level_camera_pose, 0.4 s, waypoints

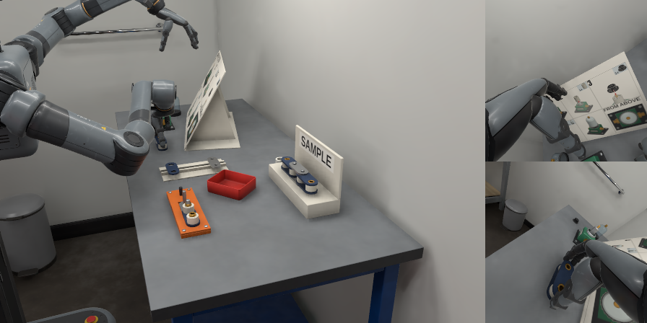R -297 528 1421, 0 100 3, -31 -3 95, 76, tips 16 1 125, 28 93 125, 6 93 125, -13 40 62. L -229 238 1562, 1 100 0, -94 1 -34, 96, tips 17 13 122, 29 -106 123, 6 -107 125, -18 -107 121. Base. Camera 560, -1 40 92, 100 2 0
R426632605500600503469497595076t500500500i500500500m500500500r500500500 L443560641501600500406501466096t500500500i500500500m500500500r500500500 B500500500

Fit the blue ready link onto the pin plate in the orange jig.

R426630605500600503469497595061t501526500i499485501m500485499r500501496
